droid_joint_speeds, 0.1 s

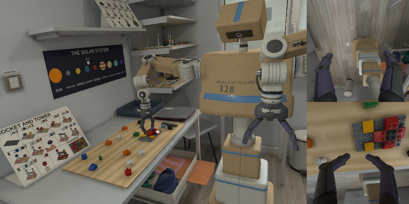R joints 66 114 -89 131 -66 -7 -65, 120 -520 83, 0 0 -100, -99 16 0, 39, tips 0 -28 146, 0 28 146. L joints 120 9 -110 94 -74 28 -97, 391 120 233, 0 0 -100, 0 -100 0, 126, tips 0 75 146, 0 -74 147. Torso joints 500. Base. Camera 1113 110 591, -83 -48 -27, -47 87 -10

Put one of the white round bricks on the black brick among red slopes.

[0.01, -0.97, 0.50, -0.61, -0.54, 0.11, 0.87, 0.69, 0.000, 0.000, 0.000, 0.000, 0.000, 0.000, 0.00, 0.01, 0.01, 0.02, 0.00, 0.00, 0.01, 0.00, 0.000, 0.000, 0.000, 0.000, 0.000, 0.000, 0.000, 0.000, 0.000, 0.00]
